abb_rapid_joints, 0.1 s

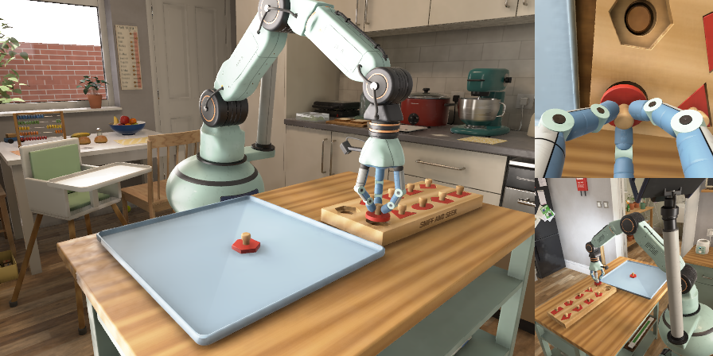R joints -3 35 84 0 54 -64, 556 27 953, 0 0 -100, 39 92 0, 13, tips 0 -14 146, 12 7 146, -14 8 146. Torso joints 280. Base. Camera 1022 -637 1224, -76 59 -26, 61 79 0
MoveAbsJ [-2.7,34.6,84.0,-0.3,53.8,-64.5], vmax, fine, tool0;
g_MoveTo 13.0;
Set_thumb [0.0,-13.8,145.9];
Set_index [12.1,7.0,146.2];
Set_middle [-13.7,7.9,146.1];
Set_torso [280.0];
Set_base [0.0,0.0,0.0];

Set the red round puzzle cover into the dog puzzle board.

MoveAbsJ [-2.7,34.8,84.1,-0.3,53.5,-64.5], vmax, fine, tool0;
g_MoveTo 0.0;
Set_thumb [0.0,-3.7,140.8];
Set_index [0.1,-0.8,139.3];
Set_middle [-0.2,0.3,138.6];
